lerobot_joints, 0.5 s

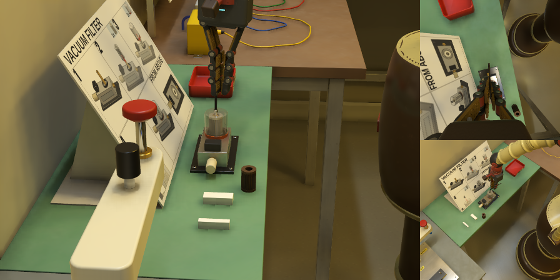R joints -33 10 31 100 0 36 122, 474 289 125, 4 3 -100, -100 -2 -4, 2. Torso joints 257. Camera 76 1458 616, 31 -84 -44, -94 -34 -1
{"j1.pos": -33.0, "j2.pos": 10.0, "j3.pos": 31.1, "j4.pos": 99.8, "j5.pos": -0.1, "j6.pos": 35.9, "j7.pos": 121.9, "grip.pos": 2, "t1.pos": 256.8}

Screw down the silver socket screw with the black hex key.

{"j1.pos": -33.4, "j2.pos": 9.5, "j3.pos": 31.2, "j4.pos": 100.3, "j5.pos": -0.6, "j6.pos": 35.9, "j7.pos": 130.5, "grip.pos": 0, "t1.pos": 256.8}
